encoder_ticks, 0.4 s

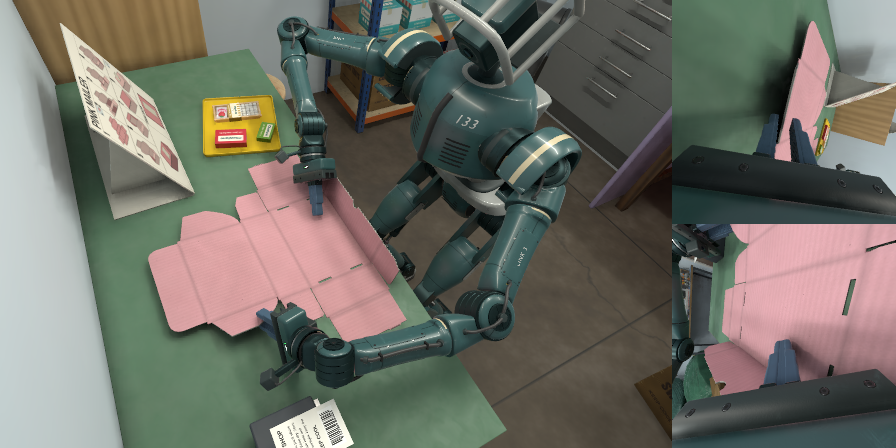R joints 85 60 -103 130 -111 27 -114, 396 -67 18, 31 72 -62, 32 -69 -65, 0. L joints 64 30 -49 55 108 -70 10, 640 136 40, 21 -82 -53, -10 -55 83, 17. Torso joints 256. Base. Camera 767 487 823, -38 -49 -79, -84 54 7
3019,2734,871,3527,780,2350,746,0,2775,2386,1490,2677,3277,1252,2159,17,256,0,0,2048

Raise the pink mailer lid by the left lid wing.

3012,2729,867,3522,771,2350,750,0,2773,2349,1465,2660,3272,1293,2161,14,258,0,0,2048
